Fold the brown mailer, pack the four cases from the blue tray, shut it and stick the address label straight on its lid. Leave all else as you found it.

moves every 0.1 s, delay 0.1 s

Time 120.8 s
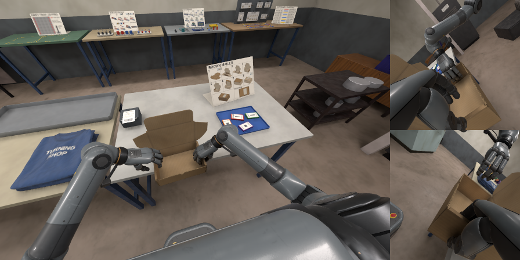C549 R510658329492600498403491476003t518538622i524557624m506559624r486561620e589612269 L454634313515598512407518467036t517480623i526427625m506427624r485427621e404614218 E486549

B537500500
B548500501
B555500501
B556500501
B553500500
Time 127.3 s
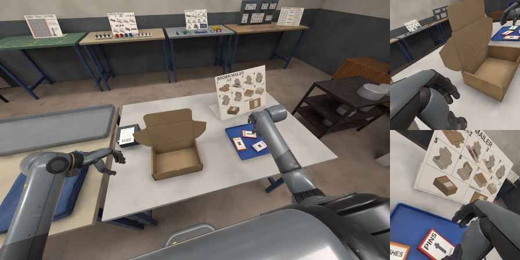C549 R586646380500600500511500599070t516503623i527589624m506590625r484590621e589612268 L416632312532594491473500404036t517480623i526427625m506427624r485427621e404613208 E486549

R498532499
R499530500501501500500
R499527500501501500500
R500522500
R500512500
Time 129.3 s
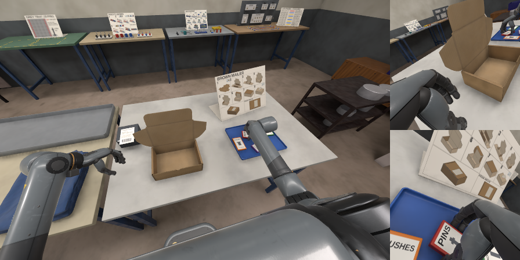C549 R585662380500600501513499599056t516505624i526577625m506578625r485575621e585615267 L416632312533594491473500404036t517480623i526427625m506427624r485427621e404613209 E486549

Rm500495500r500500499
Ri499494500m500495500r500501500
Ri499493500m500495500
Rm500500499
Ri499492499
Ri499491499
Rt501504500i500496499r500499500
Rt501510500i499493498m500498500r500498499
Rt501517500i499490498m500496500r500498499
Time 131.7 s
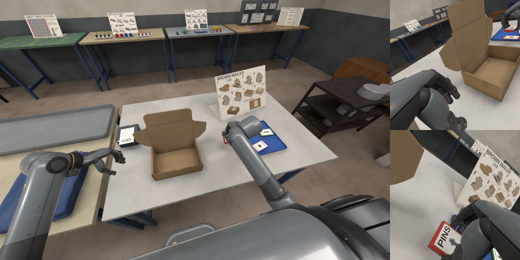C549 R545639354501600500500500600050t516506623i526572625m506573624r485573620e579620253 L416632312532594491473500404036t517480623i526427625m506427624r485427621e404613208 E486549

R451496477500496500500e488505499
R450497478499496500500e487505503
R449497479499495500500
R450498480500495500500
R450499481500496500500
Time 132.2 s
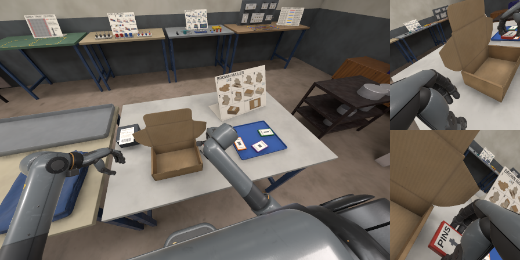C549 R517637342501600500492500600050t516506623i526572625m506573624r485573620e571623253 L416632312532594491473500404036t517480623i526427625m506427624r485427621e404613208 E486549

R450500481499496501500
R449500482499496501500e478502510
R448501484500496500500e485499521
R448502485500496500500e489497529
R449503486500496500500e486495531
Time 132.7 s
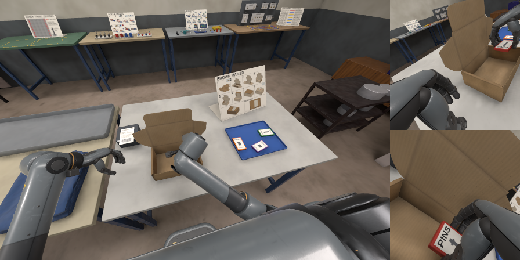C549 R488637332501600501485500599050t516506623i526572625m506573624r485573620e560624259 L416632312532594491473500404036t517480623i526427625m506427624r485427621e404613208 E486549

R448504487500496501500e483492534
R448505489499496501500e482488539
R452507492499496500500e481485539
R471505497e488490524
R491501499500499501500i499488498m500494498r500499500
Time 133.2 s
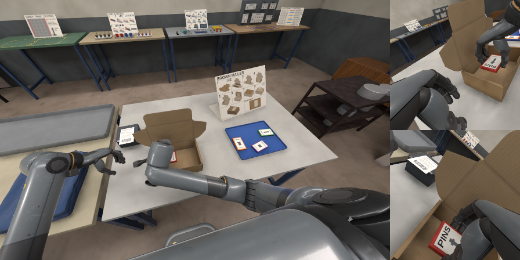C549 R461640326501600500478500597050t516506623i526572625m506573625r485573620e551619278 L416632312532594491473500404036t517480623i526427625m506427624r485427621e404613208 E486549

R500499500
hold
R500503500
R498519499
R498535497
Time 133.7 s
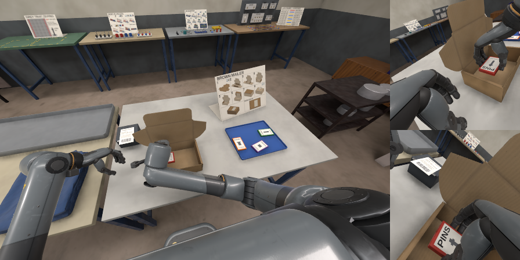C549 R460641326500600500477500597050t516506623i526572625m506572624r485573620e550618280 L416632312532594491473500404036t517480623i526427625m506427624r485427621e404613208 E486549

R499542497
R500542499e505502494
R500531500e504501497
R501521500e502501498
R500510499e501501499
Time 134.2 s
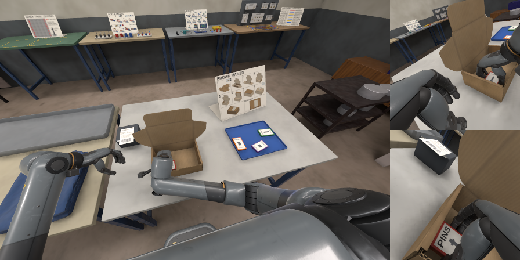C549 R460661325500600500477500597050t516506623i526571625m506572624r485573620e552620277 L416632312532594491473500404036t517480623i526427625m506427624r485427621e404613208 E486549

hold
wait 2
Rt501510500i500495499m500497499
Rt500501500i500501500m500500501
Rt500499500m500501500r500501500
Rt500499500i500502500m500502500r500502500
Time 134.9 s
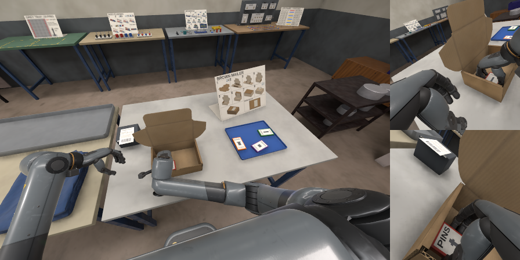C549 R459661326499600501478499597052t516504623i526572625m506573625r485573620e552620277 L416632312532594491473500404036t517480623i526427625m506427624r485427621e404613209 E486549

Rt500498500i500503500m500503499r500503500
Rt500497500i500504500m500503500r500504500
Rt501493500i501515500m500513500r499512500
Rt501491500i502523500m500514501r499514500
Rt502491500i502525499
Rt501498500i502522498m500505500
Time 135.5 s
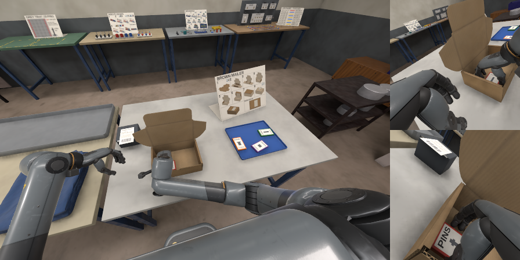C549 R459661326499600501477499597068t516498623i527579624m506585625r484585621e552620277 L416632312532594491473500404036t517480623i526427625m506427624r485427621e404613209 E486549

R501504502t500504500i501508499
R501501501t500507501i499495501
R501489500t500508501i499491502
R501470500t500505501i500496501
R500456500t500506501i500496501m500499500
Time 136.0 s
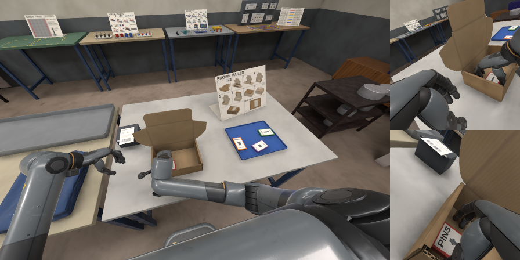C549 R460660325500600500477500597075t517499624i528593625m506589625r484590620e553620277 L416632312533594491473500404036t517480623i526427625m506427624r485427621e404613208 E486549

R500453500t501511501i500494501m500497500e494493514
R511461501t500500499i500501500m500501500e506493515
R533476504500499500500t500502500i500499500m500499500e527496505
R548488507500498500500t500496499i500502499m500502500
R554493508500497499500i500499499
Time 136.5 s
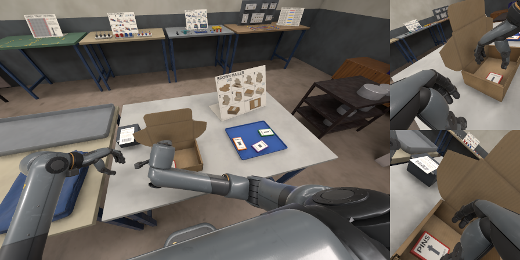C549 R466640326500600501477499597068t517505624i528590625m506589625r484590620e557618281 L416632312533594491473500404036t517480623i526427625m506427624r485427621e405613208 E486549

R553495509499497499500
R551497510499497500500t500499500
R550498510498497499500e545487488
R551498511495497497500e539483493
R551498512493497496500
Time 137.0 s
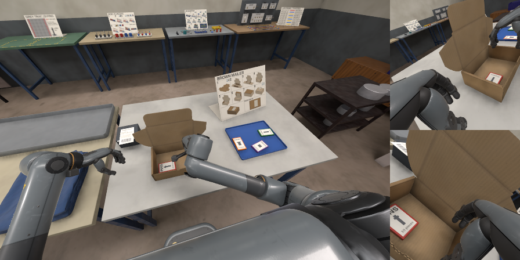C549 R495637331500600499471501596070t517503624i527589624m506590625r484590620e582614274 L416632312533594491473500404036t517480623i526427625m506427624r485427621e404613208 E486549

R551499513492497498500
R551499513494496500500
R552499512497495503500
R552500512501496504500
R552501512504497503500
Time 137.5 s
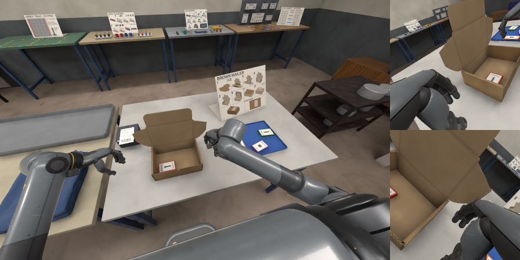C549 R524636337502599488464512592070t517503624i527589624m506590625r484590620e602603265 L416632311533594491473500404036t517480623i526427625m506427624r485427621e404613208 E486549

R552501512507499501500
R551502512508500499500
R550503512506499499500
R550503513503498499500
R551504514501498499500
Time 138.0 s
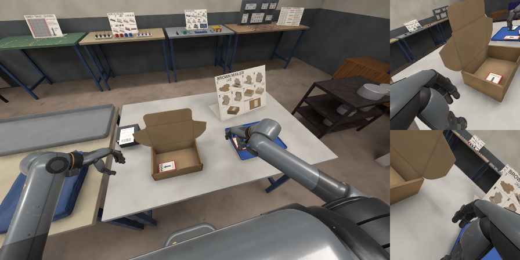C549 R552637344499600499460501592070t517503624i527589624m506590625r484590620e614592249 L416632312533594491473500404036t517480623i526427625m506427624r485427621e404613208 E486549

R551505515500498500500
R551506515500498500500
R551507515500497500500
R548510515500497500500
R545516515500498499500
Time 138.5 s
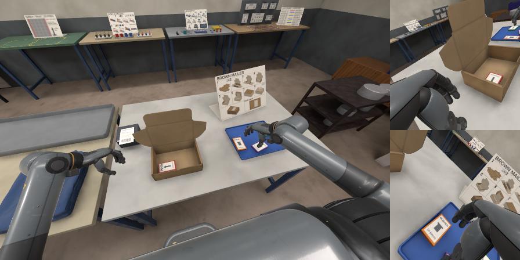C549 R580640352500600500456500590070t517503624i527589624m506590625r484590620e619582247 L416632312533594491473500404036t517480623i526427625m506427624r485427621e404613208 E486549

R534515512500498499500
R515508506
R503502501
hold
hold
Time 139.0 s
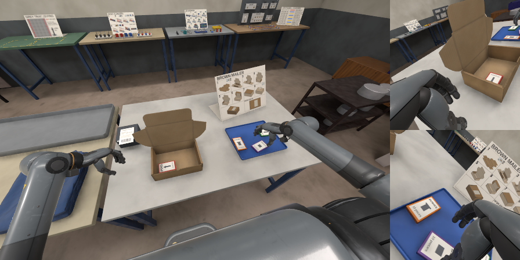C549 R594646357500600500453500588070t517503624i527589624m506590625r484590620e619581250 L416632311532594491473500404036t517480623i526427625m506427624r485427621e404613208 E486549

hold
R501504500500511500500t500498500i500503500m500503500r500503501
R501506500500522500500t500492500i501509500m500508500r499509501
R500506500501526500500t500487499i501510501m500513500r499512500
R501506501501526500500t500487498i501510500m500514500r499512500
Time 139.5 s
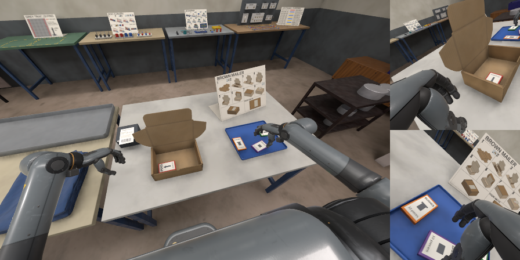C549 R595647357500600500468501595076t517500624i528593625m506593625r483594621e618584248 L416632311532594491473500404036t517480623i526427625m506427624r485427621e404613208 E486549

R501507501501526500500i501507499r499509500
R501508501500526500500t500496499i501505499
R501508501500526500500
R501508501500526500500
R500507500500526500500
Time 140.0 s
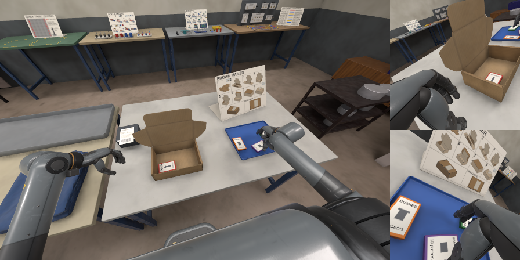C549 R595651357500600500517500599096t517487622i529604624m506607625r482607621e609598245 L416632312532594491473500404036t517480623i526427625m506427624r485427621e404613208 E486549

R500507500500526499500
R500508500500526499500
R500508501500525500500
R500507501500525500500
R500507500500526500500
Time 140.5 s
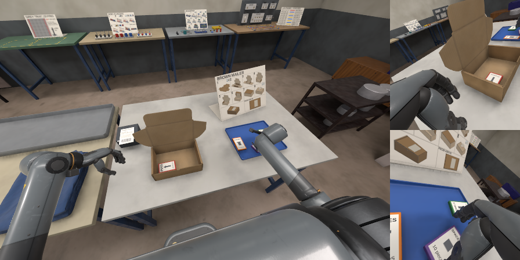C549 R596655358499600500562500578096t517487622i529604624m506607625r482607621e597610249 L416632312532594491473500404036t517480623i526427625m506427624r485427621e404613208 E486549

R500507500500526500500
R500508500500524499500
R500514500500514499500
R500518500500504500500
R501513500
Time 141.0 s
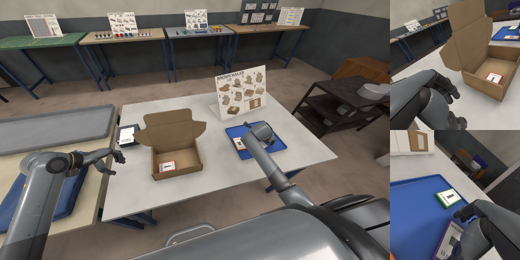C549 R596660358500600501589500546096t517487622i529604624m506607625r482607621e587616256 L416632311532594491473500404036t517480623i526427625m506427624r485427621e404613208 E486549

hold
R500506500499500501500
hold
Rt500502501i500498501m500496501r500497500
Rt500505502i500496501m500494501r500495500
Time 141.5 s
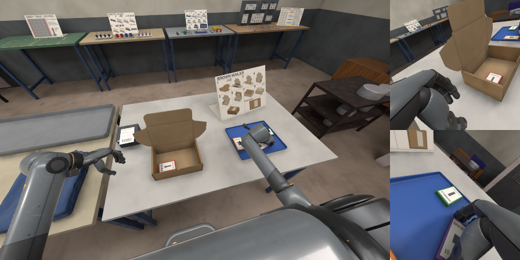C549 R596662358502600501589498545096t516487622i529604624m506607624r482606621e586617257 L416632312533594491473500404036t517480623i526427625m506427624r485427621e404613209 E486549

Ri500496500
Ri500495500r500496500
Rt500506502i500496500m500494501r500496500
Rt500505502i500495500r500496500
Ri500495500m500498501r500496500
Ri500496500r500496500
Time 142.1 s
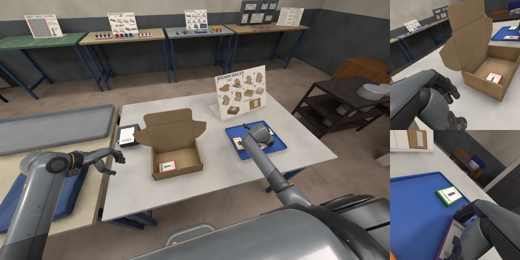C549 R596662358501600501589498545096t516489622i528596625m506607624r483599621e586617257 L416632312533594491473500404036t517480623i526427625m506427624r485427621e404613209 E486549

Rt501504501i500499500m500497501
Rt501510503i500497501m500495501
Rt501516504i500493501m500493501
Rt501518504i499492501m500492501
R501504499i499491501r500498500
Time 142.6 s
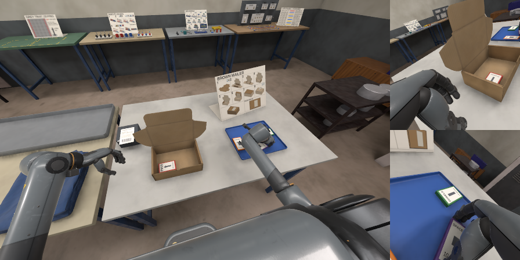C549 R596662358501600501589498545094t516490623i528594625m506606624r483596621e586617257 L416632312533594491473500404036t517480623i526427625m506427624r485427621e404613209 E486549

R501496499m500493501e505497500
R499486499499498501500t500516503i499490501r500497500
R493474498499488500500t500514503i499489501
R486468494499478500500
R477470491500474500500
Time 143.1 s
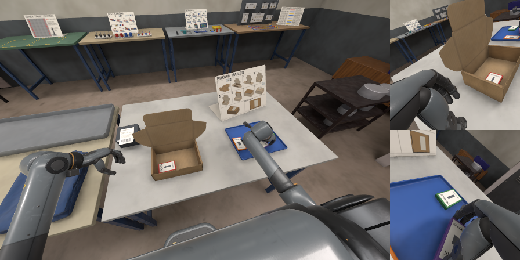C549 R594657357500600500585500552088t516493624i528595625m506599625r483597621e588615255 L416632311532594491473500404036t517480623i526427625m506427624r485427621e404613208 E486549

R471476489500473500500
R467482489500473500500e516490484
R465486489499473501500
R464488488499473501500
R463490488500473500500
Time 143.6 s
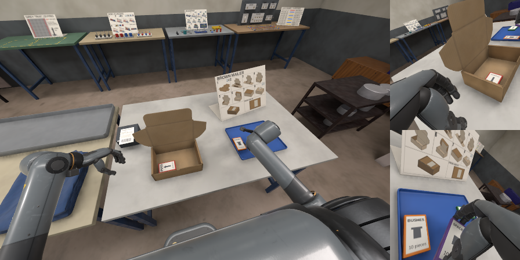C549 R579644352500600500549500587088t516492623i528595625m506599625r483597621e597610247 L416632312533594491473500404036t517480623i526427625m506427624r485427621e404613208 E486549

R462491488500473500500
R463492488500473500500
R463494489499473501500e513487502
R462495489499473501500e513487506
R462496489500473500500
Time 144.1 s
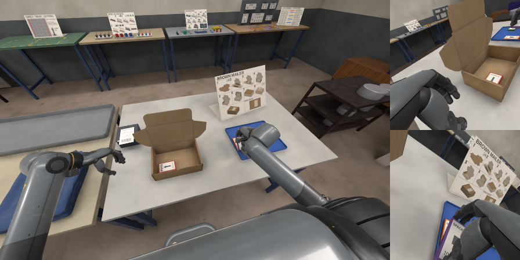C549 R558639346500600500500500600088t516492623i528595625m506599625r483597621e603605244 L416632312532594491473500404036t517480623i526427625m506427624r485427621e404613208 E486549

R462496489500473500500
R462496489499473501500
R462497490499473501500
R463498490500473500500
R462498490500473500500
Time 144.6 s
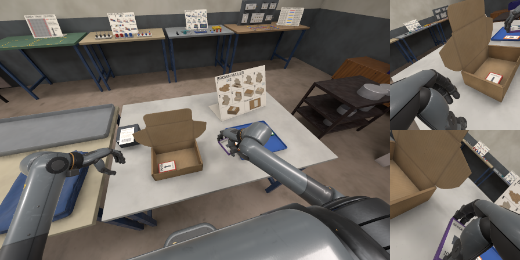C549 R537637339500600500450500587088t516492623i528595625m506599625r483597621e608600252 L416632312532594491473500404036t517480623i526427625m506427624r485427621e404613208 E486549

R462498490500474501500
R462499491500473501500
R462500491499473500500
R461500492499473500500
R461501492499473500500
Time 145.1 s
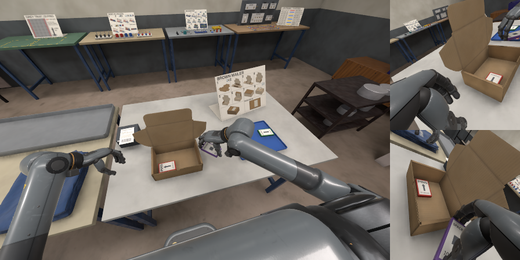C549 R516637334501600500414500551088t516492623i528595625m506599625r483597621e607597267 L416632312532594491473500404036t517480623i526427625m506427624r485427621e404613208 E486549

R461502492500473500500
R461502493500474501500t500513503r500495501
R461503493499474501500
R461505494499473500500
R464506496500475500500
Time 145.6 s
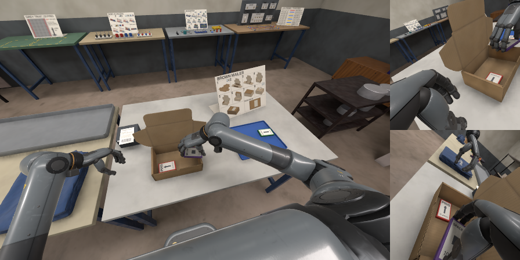C549 R494638329500600500400500502088t516492623i528595625m506599625r483596621e594598286 L416632312532594491473500404036t517480623i526427625m506427624r485427621e404613208 E486549

R478503498500485501500r500497500
hold
R501499499
hold
hold
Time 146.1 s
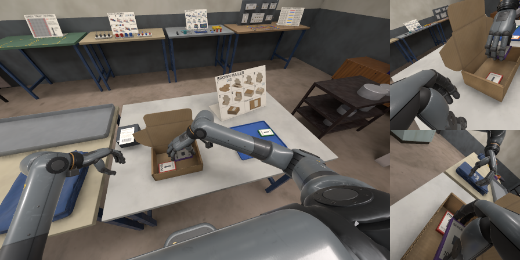C549 R484640328500600500402500478088t516492623i528595625m506599625r483597621e585598294 L416632312532594491473500404036t517480623i526427625m506427624r485427621e404613208 E486549

hold
R484505497
R469511493
R465517492
R471523493501500499500
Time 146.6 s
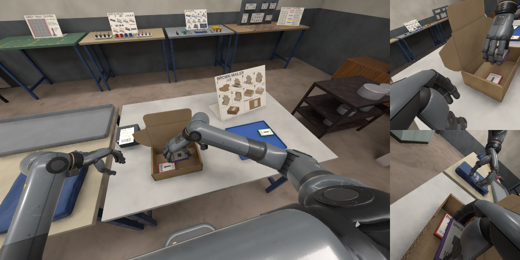C549 R477642326500600500402500478088t516492623i528595625m506599625r483597621e580600296 L416632312532594491473500404036t517480623i526427625m506427624r485427621e404613208 E486549

R479530495
R488534497
R496529499t501512503r500495501
R500520500
R500510500
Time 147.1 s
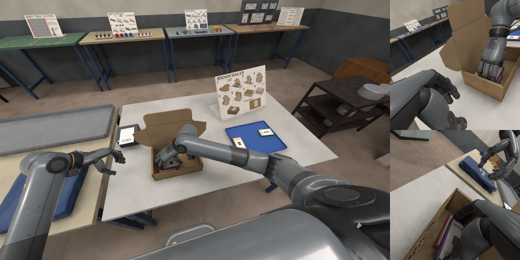C549 R468657324501600500402501478088t516492623i528595625m506599625r483597621e571605295 L416632312532594491473500404036t517480623i526427625m506427624r485427621e404613208 E486549

hold
hold
hold
Rt500506502i500495501r500499500
Rt500501500i500501500m500500501r500501500
